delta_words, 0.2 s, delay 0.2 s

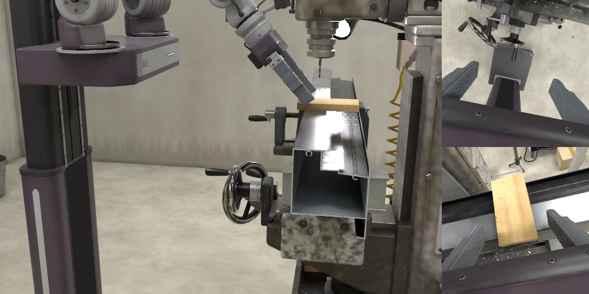R 174 192 1073, 64 76 -13, -20 0 -98, 95. L 36 48 1331, 0 100 0, -20 0 -98, 110. Camera 1326, 0 27 96, 100 1 0

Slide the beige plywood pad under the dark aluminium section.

R right 6 down 8 near 1 tipaway 0 L right 0
